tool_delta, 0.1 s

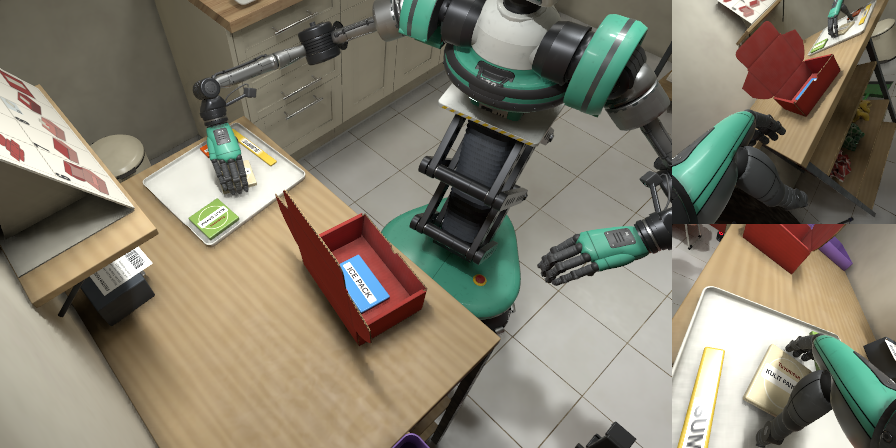R -282 945 885, 1 100 0, 35 0 -94, 96, tips 15 -16 121, 21 110 122, 4 110 123, -13 111 120, -28 108 100. L 414 797 486, -25 97 -2, 97 25 5, 83, tips 15 2 124, 21 -96 126, 4 -95 126, -12 -96 121, -28 -97 106. Base. Camera 1785, -2 80 60, 100 3 0

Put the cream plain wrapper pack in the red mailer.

R500500500t500502501i500498501m500500500r500498501l500496503 L500500500500500500501t500500500i500501500r500500500l500500500 B500500500
